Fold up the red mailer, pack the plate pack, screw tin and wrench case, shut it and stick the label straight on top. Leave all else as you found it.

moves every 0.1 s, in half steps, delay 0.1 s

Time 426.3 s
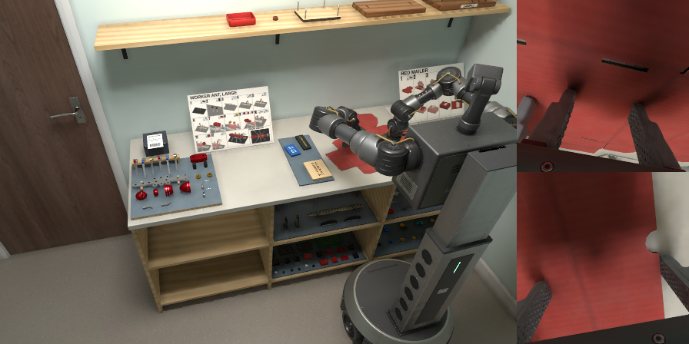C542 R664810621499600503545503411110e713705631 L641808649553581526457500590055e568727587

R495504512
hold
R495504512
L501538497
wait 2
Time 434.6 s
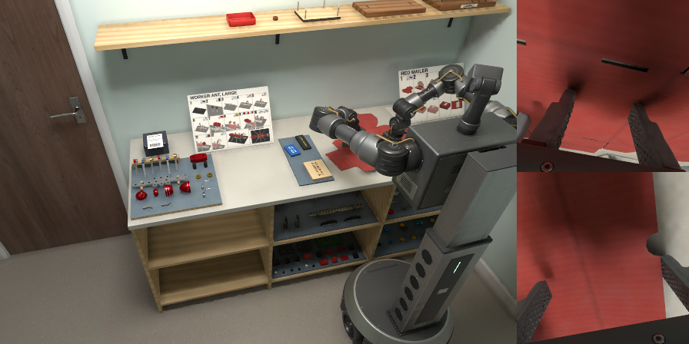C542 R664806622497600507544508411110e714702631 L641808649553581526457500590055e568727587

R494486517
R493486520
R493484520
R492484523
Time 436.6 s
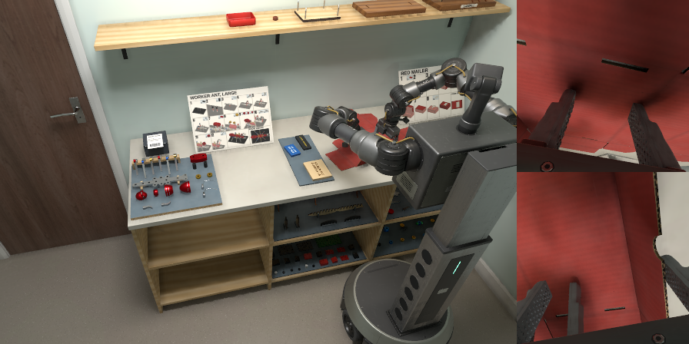C542 R658795633497600507544508411110e713694630 L641808649553581526457500590055e568726587

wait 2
R494504517
R490504524
R488504525
R488504525
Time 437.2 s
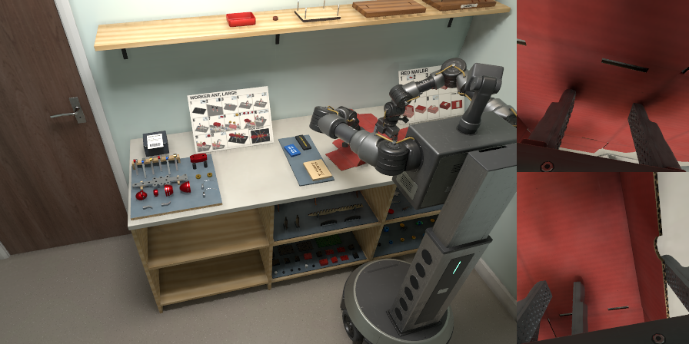C542 R658795635497600508544508411110e713694630 L641808649553581526457500590055e568726587

R488506525
R488508525
R490510524
R490510524
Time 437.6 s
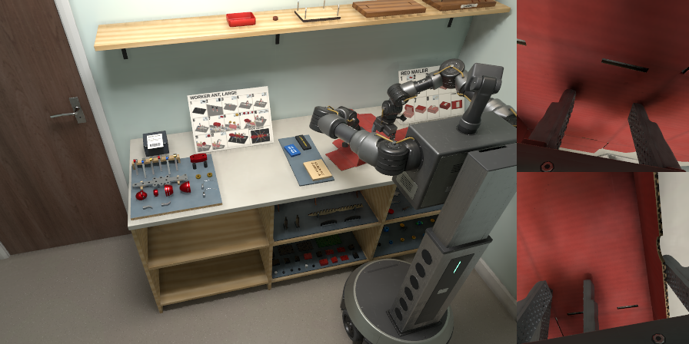C542 R656795638497600507544508411110e711695629 L641808649553581526457500590055e568726587

R492510523
R492510523
R491510521
R491510521
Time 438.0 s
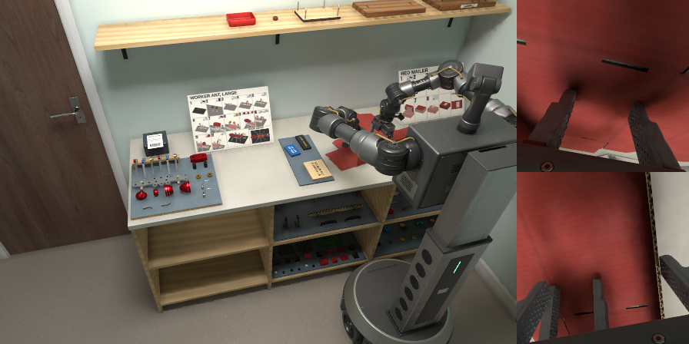C542 R654796642497600507544508411110e709696629 L641808649553581526457500590055e568726587

R492508518
R493508516
hold
hold
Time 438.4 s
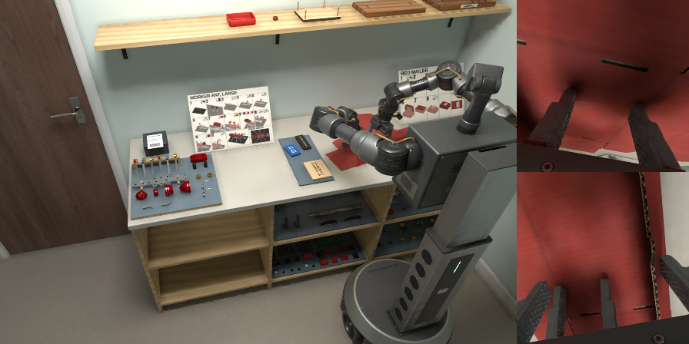C542 R653796644497600507544508411110e708697629 L641808649553581526457500590055e568726587

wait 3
R498506505
R501506502
R504504495
R507504492
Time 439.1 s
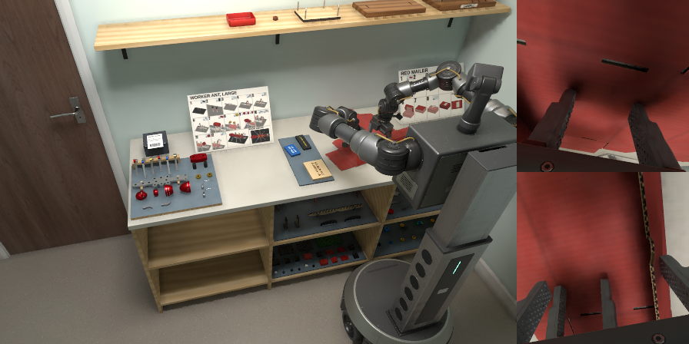C542 R653796643497600508544508411110e709697629 L641808649553581526457500590055e568726587

R508504486
R511504483
R511502483
R510502485
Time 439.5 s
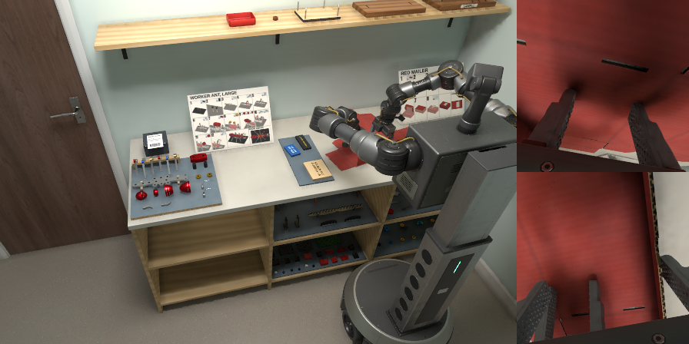C542 R655796639497600508544508411110e711696630 L641808649553581526457500590055e568726587

R508502486e506490499
R507502487
R506502490
R503502496
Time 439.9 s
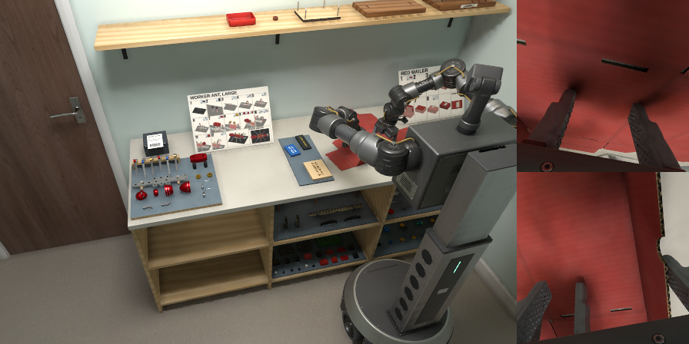C542 R657796635496600508544509411110e713694630 L641808649553581526457500590055e568727587

R502504499
hold
hold
hold
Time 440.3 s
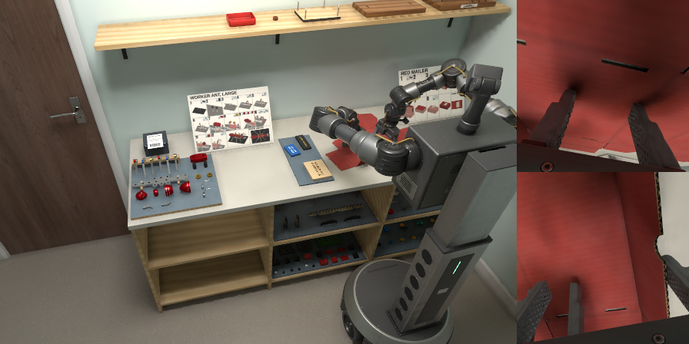C542 R658796634496600508544509411110e713694630 L641808649553581526457500590055e568727587

hold
R499504507
R503504510
R509504511
R511504512
R510504515
R510504515
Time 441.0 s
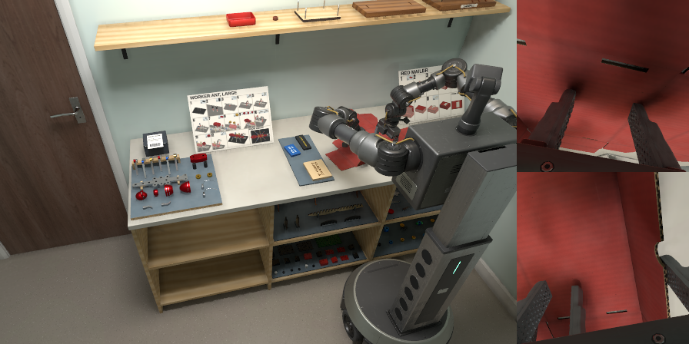C542 R659796634496600508544509411110e714694630 L641808649553581526457500590055e568727587

R511504512
R510504510
R510504510
R509504513
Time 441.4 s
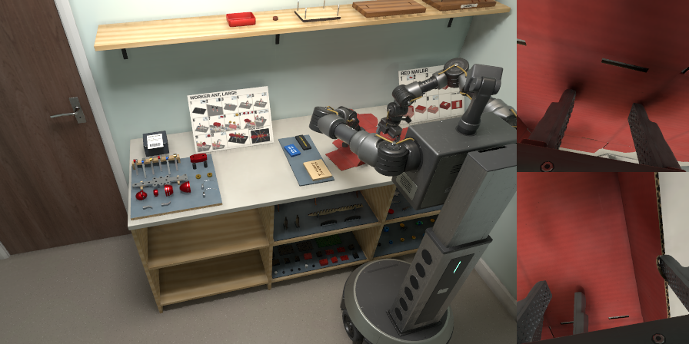C542 R662796636496600508544509411110e717694631 L641808649553581526457500590055e568727587

R508504514
R509504516
R506504515
R507504517
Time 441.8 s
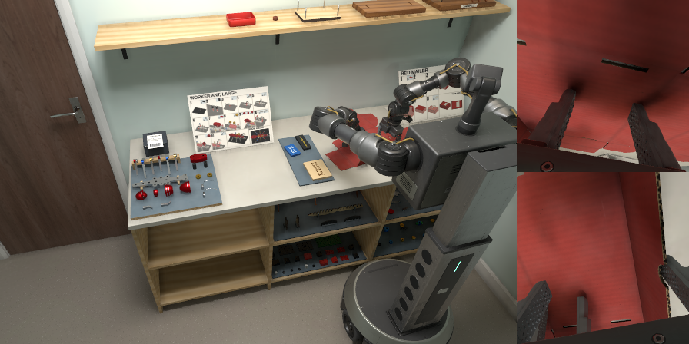C542 R663796637496600508544509411110e719694631 L641808649553581526457500590055e568727587

R502504517
R501504518
R499504519
R495506519
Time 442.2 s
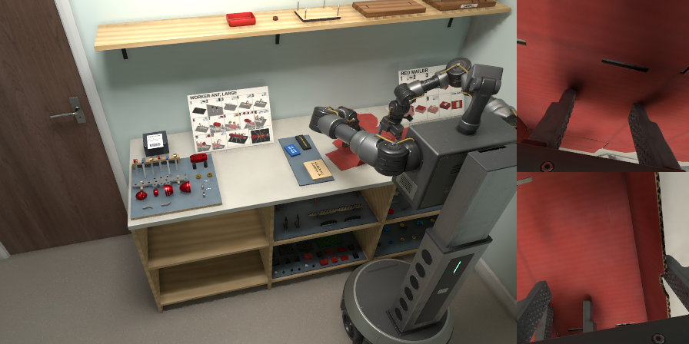C542 R665796640497600508544509411110e719694632 L641808649553581526457500590055e568727587

R494506517
R493506516
R492506518
R492506518
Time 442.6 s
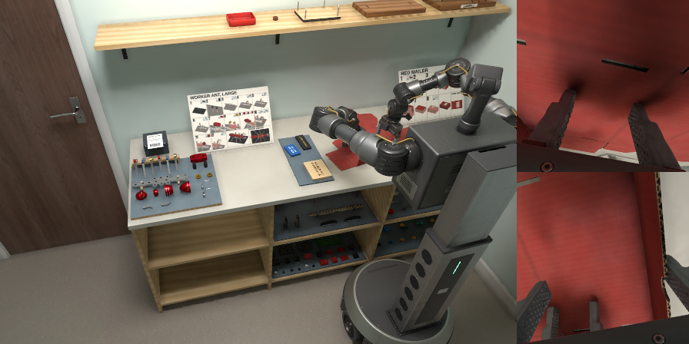C542 R664796642497600508544508411110e719695632 L641808649553581526457500590055e568727587

R493506516
R493506516
R493508516
R491508516
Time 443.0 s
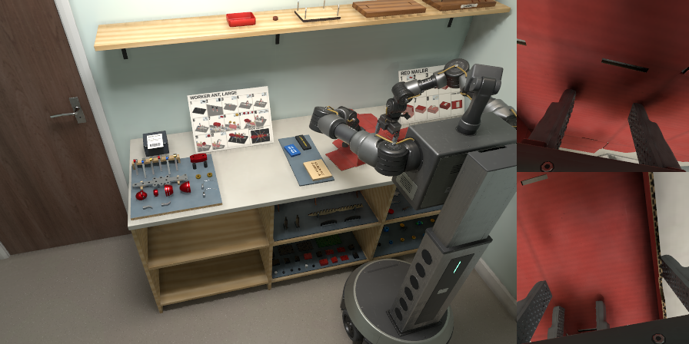C542 R663796644497600508544508411110e717696631 L641808649553581526457500590055e568727587

R491508516
R491508516
R491508516
R493508516
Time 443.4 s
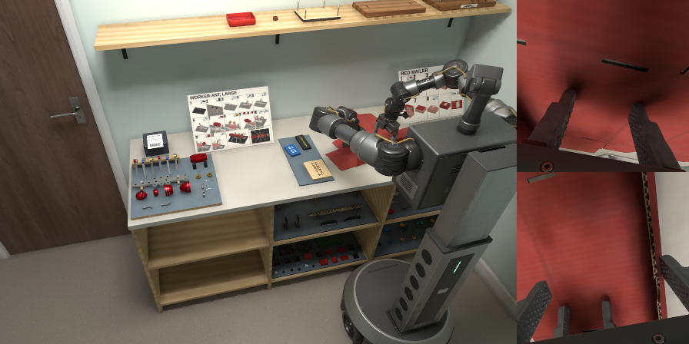C542 R662796646497600508544508411110e716696631 L641808649553581526457500590055e568727587

R493510516
R494510517
R494510517
R492512518
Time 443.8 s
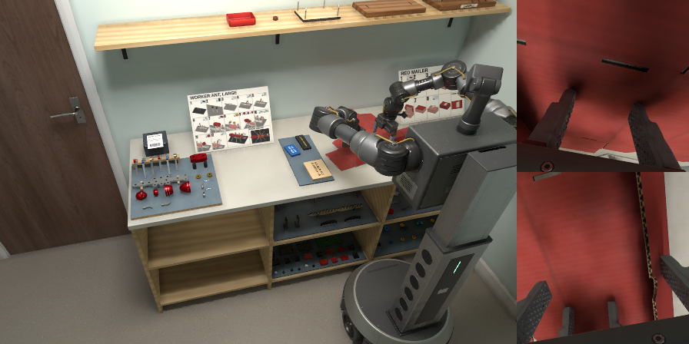C542 R661797648497600507544508411110e715698631 L641808649553581526457500590055e568727587

R492514518
R493514516
R493514516
R494514515
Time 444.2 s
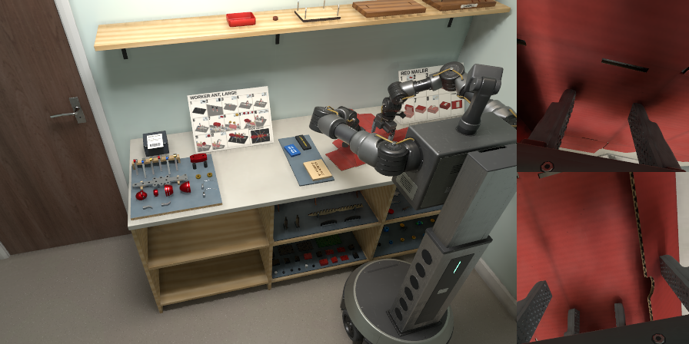C542 R660799650497600507544508411110e714699631 L641808649553581526457500590055e568727587

R494516515
R494516515
R494516515
R495516516
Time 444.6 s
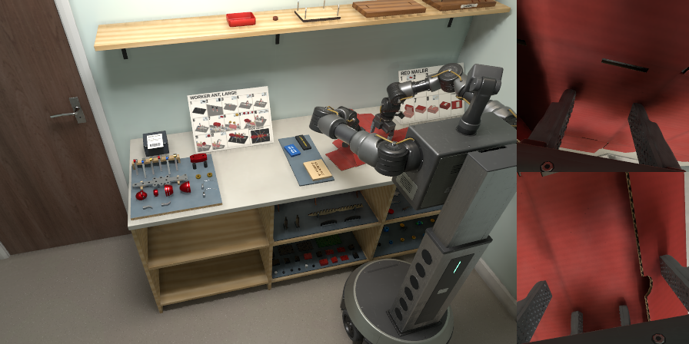C542 R659800652497600507544508411110e712700631 L641808649553581526457499590055e568727587

hold
hold
R498504505500500500500
R498504505
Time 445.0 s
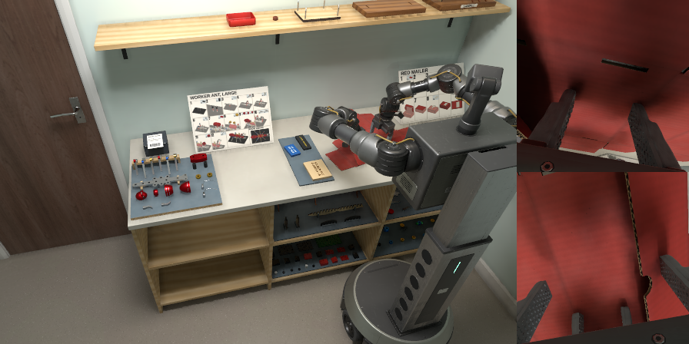C542 R659801652497600506544507411110e712701631 L641808649553581526457499590055e568727587

hold
hold
R498506508501500502500
hold
hold
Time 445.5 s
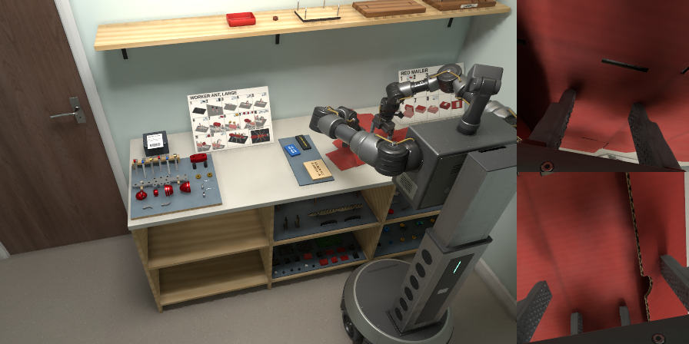C542 R659800652498600505544506411110e712701631 L641808649553581526457500590055e568727587

R500502504
R502496499504500503500
R505492493
R507488487
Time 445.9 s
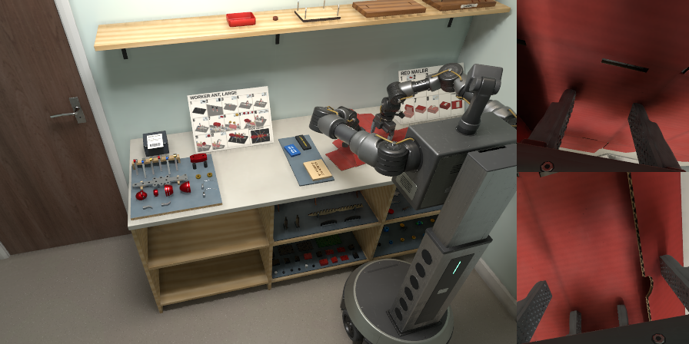C542 R660799651497600507544507411110e713700631 L641808649553581526457500590055e568727587

R509488484501500502500
R512488480
R513490479501500502500
R513494479
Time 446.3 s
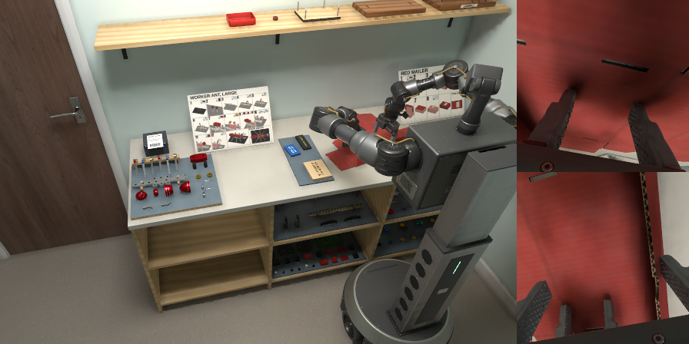C542 R662795645496600508544509411110e718696632 L641808649553581526457500590055e568727587

R514496476
R513498477
R510500481
R507502484
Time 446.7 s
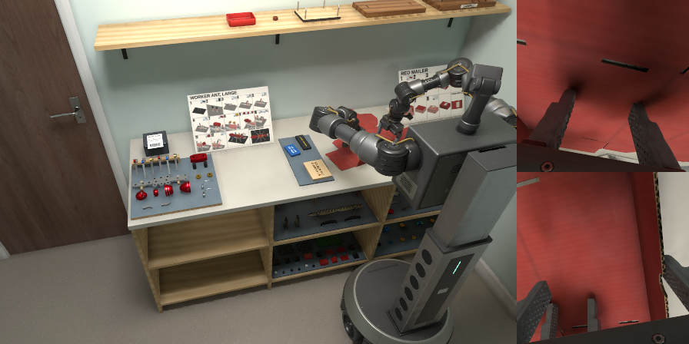C542 R665794640496600509544510411110e721695632 L641808649553581526457500590055e568727587

R506502490
R503502496
R501504502
hold
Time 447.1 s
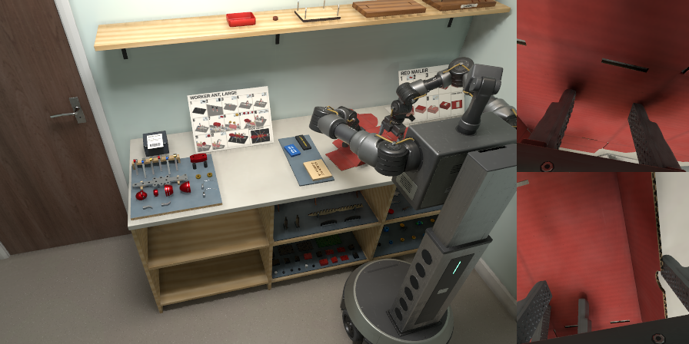C542 R666794637496600508544509411110e722694632 L641808649553581526457500590055e568727587

hold
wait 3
R500500504
R501496502
R502490499
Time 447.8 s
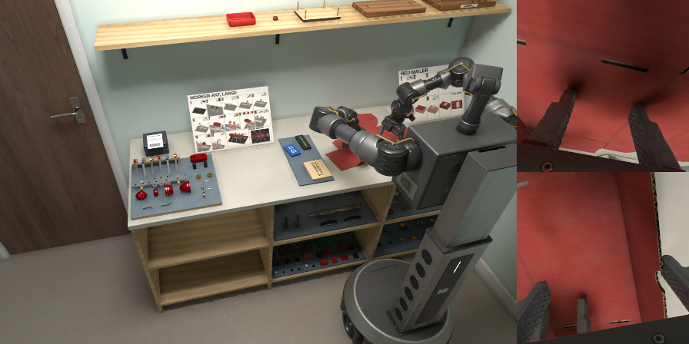C542 R666793637496600508544509411110e722694632 L641808649553581526457500590055e568727587

R504486498e503480496
R504484500
R503482501
R502482504
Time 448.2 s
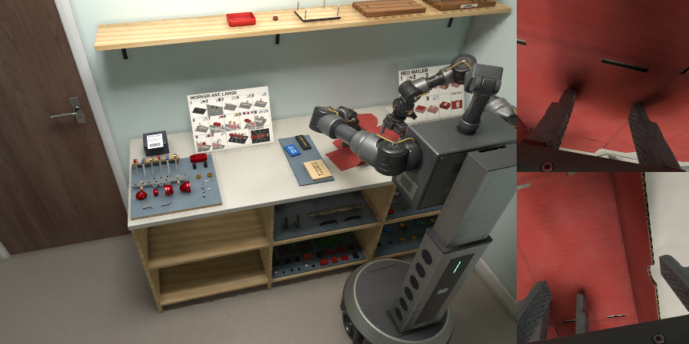C542 R667789636496600508544509411110e723690632 L641808649553581526457500590055e568727587

R500484504
R500488504
R498492505
R498498505
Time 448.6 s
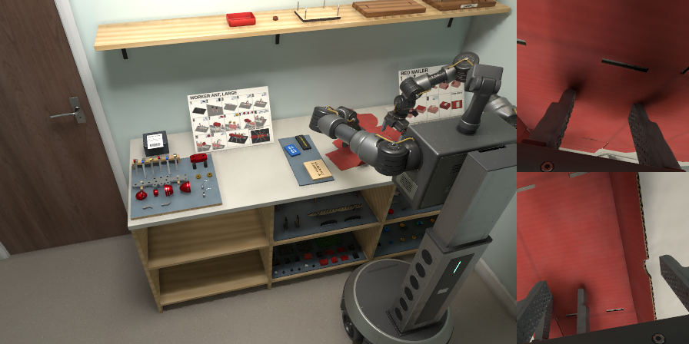C542 R667786635496600508544509411110e724687631 L641808649553581526457500590055e568727587

hold
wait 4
R498506505
hold
hold
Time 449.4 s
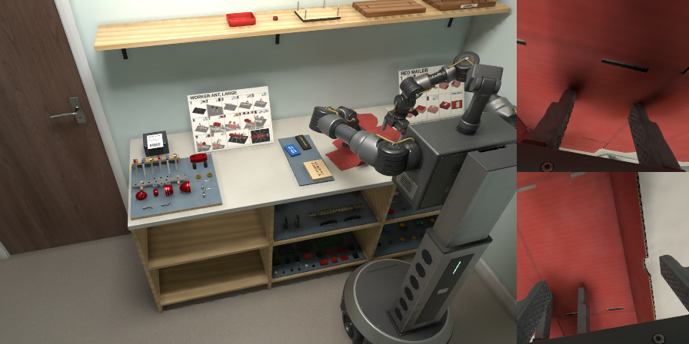C542 R667786635496600508544509411110e724688631 L641808649553581526457500590055e568727587

hold
R497504499503500501493 L497524495498502505495
R498506492504500503478 L492510493499504507485
R498506480506500503500 L484488493502508508500
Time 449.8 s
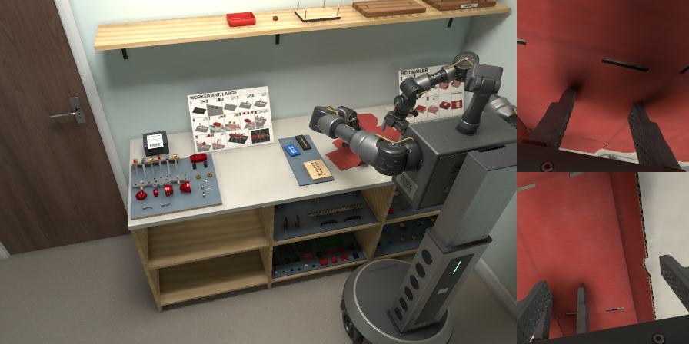C542 R667786635495599510544511411110e724688631 L641808649553581526457499590055e568726587

R497504470510500506460 L478466494505510509477
R496504463513500507473 L476448497510514506500
R497506461515500506473 L473450497513520507495
R496512463513500507500 L472462499516522507500
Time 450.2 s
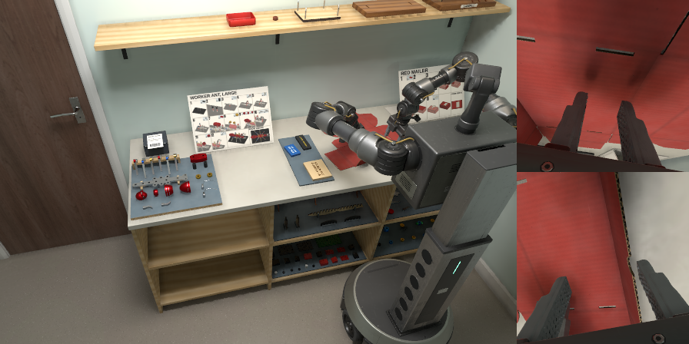C542 R666787629491598517544519412061e724688631 L636801648551582525465493593027e565721586

R493518470512500505488 L471470505516522507497
R492522477509500504500 L473478506517524506500
R490526482507500505494e472514495 L473482506520526507500
R489532488506500503500 L471486505522526506500e483480486
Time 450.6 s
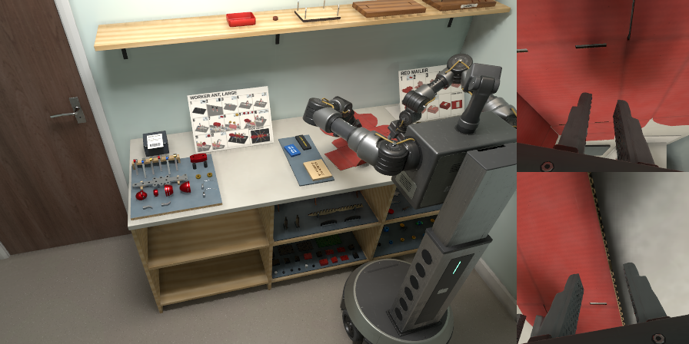C542 R665791623488596525543528414036e718689630 L630795649551582527482480596024e561715584

R488536495 L472486507522526506495
R486536503 L472486507520526507500
R489538506 L471488505520526507500
R491526505 L472484507520528507500
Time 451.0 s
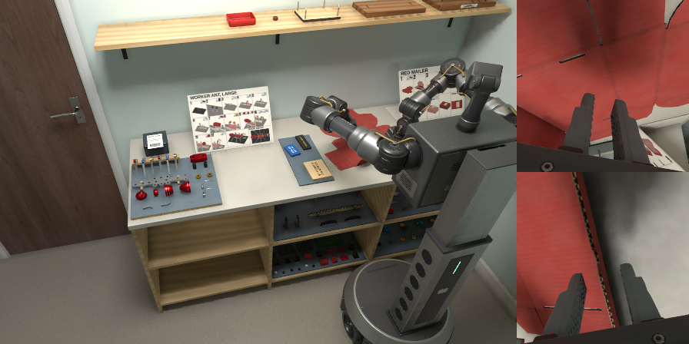C542 R662798623487595527542530415036e713694630 L624792650552580529501465594019e557711581

R494516501501500502484 L471486505522528506495
R497508499 L471484505522526506500
R500504500500500500473 L471486502519526505500
L473486506519526505500
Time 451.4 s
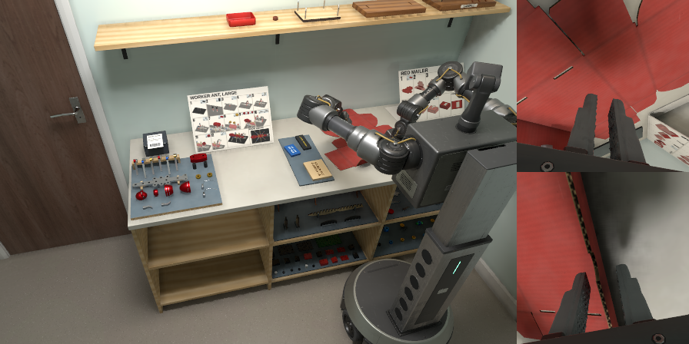C542 R661801623486595527542530415021e712698631 L618788651555578531521452585014e554708578

R501500502500500500486 L472488507520526507496
L473486506522526506500
L474484503522526506500
L474486503520526507500
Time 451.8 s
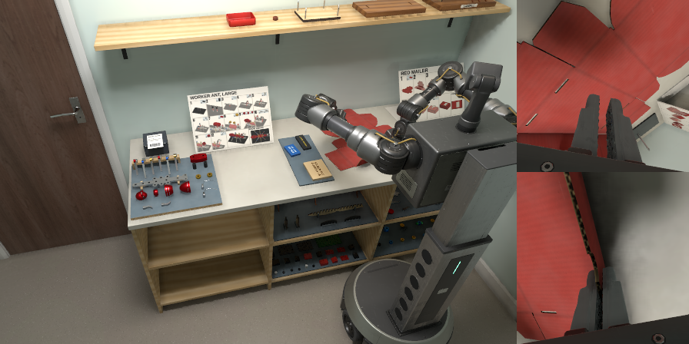C542 R661801623486595527542530415003e712698631 L613786652557576532539441571010e552706576

L472486507520528507500
L473488508520528507500
L473488506522526506491
L475490505522524506500
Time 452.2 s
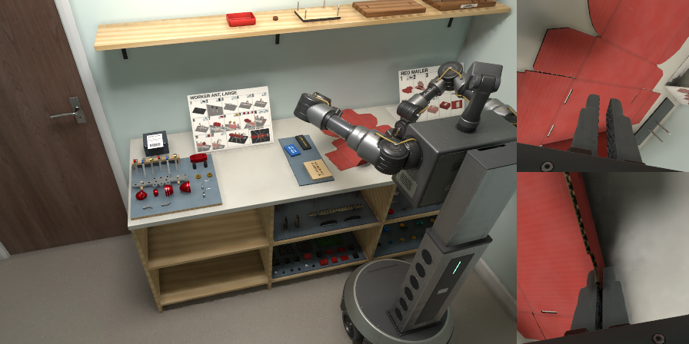C542 R661801623486595527542530415003e712698631 L607783654560574531554434552010e550704575

L477492504519522505500
L486496503514514504500
hold
hold
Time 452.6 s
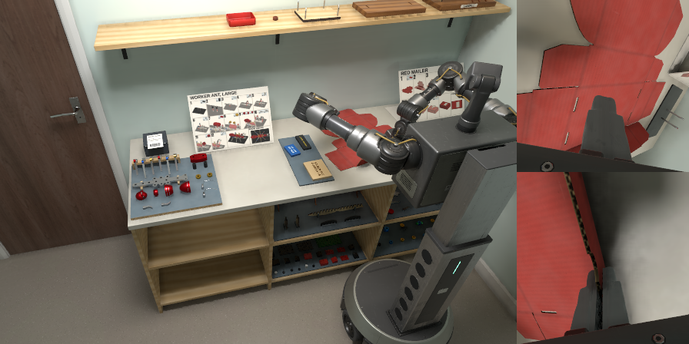C542 R661801623486595527542530415003e712698631 L603781654561572532562431536000e549703573

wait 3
R501500497
R502498495
R502496495
hold
